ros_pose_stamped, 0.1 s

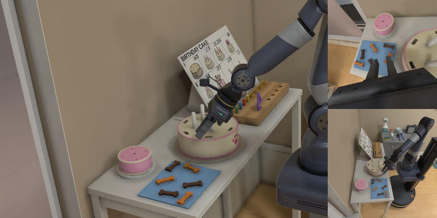R 397 176 984, 56 31 -77, 44 -90 -5, 23. Base. Camera -323 1450 1740, 50 -76 -41, -85 -51 -11
pose: {position: {x: 0.3966, y: 0.1759, z: 0.9845}, orientation: {x: -0.919, y: -0.204, z: -0.324, w: 0.097}}
gripper: {position: 0.0232}
base: {forward: 0.0000, left: 0.0000, turn_left: 0.000}

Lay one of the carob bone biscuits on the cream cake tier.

pose: {position: {x: 0.3872, y: 0.2205, z: 0.9565}, orientation: {x: -0.893, y: -0.241, z: -0.359, w: 0.122}}
